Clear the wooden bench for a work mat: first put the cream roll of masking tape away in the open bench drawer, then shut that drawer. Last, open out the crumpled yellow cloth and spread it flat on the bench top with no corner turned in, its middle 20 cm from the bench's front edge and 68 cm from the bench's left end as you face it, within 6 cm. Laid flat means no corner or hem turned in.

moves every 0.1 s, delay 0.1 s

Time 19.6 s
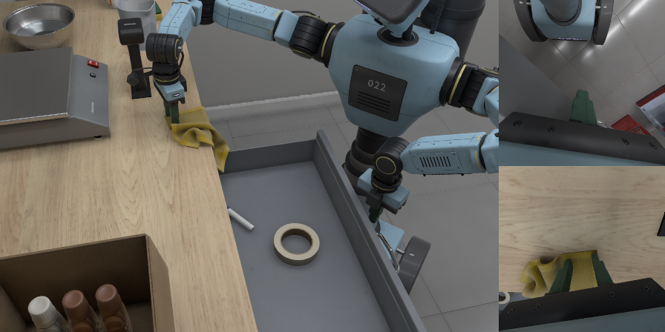C544 R444705504500600500456500590035e462656577 L575734442500600500573500432000e630639410

hold
hold
R500503500
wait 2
R500503500500500500492
hold
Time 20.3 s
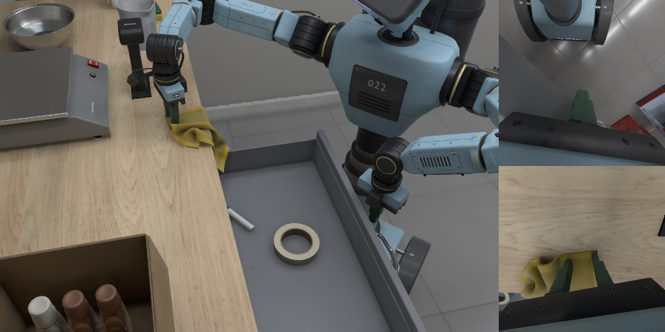C544 R444705504500600500456500590030e462656577 L576734442500600500573500432000e630639410

R500503500501500500492
hold
R500503501500500500492
hold
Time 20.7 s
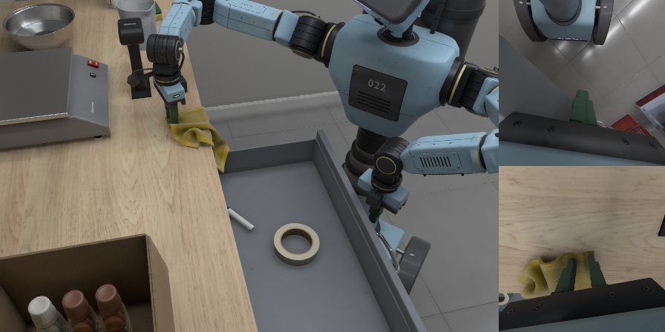C544 R444705504499600500456500590015e462656577 L575734442500600500573500432000e630639410

R499503501500500499494
hold
R500503500501500500496
hold
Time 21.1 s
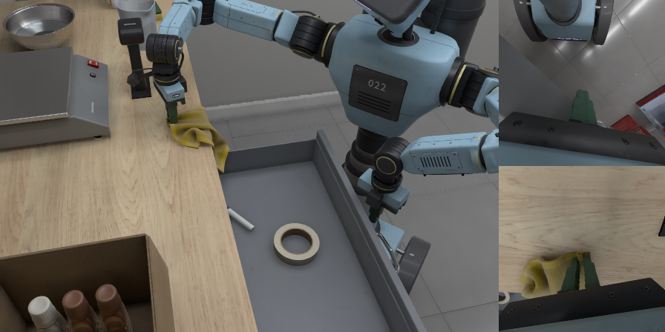C544 R444705504500600500456500590008e462656577 L576734442500600500573500432000e630639410

hold
hold
R500503500500500500497
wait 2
R500494498499497501500
R500485494498494504500
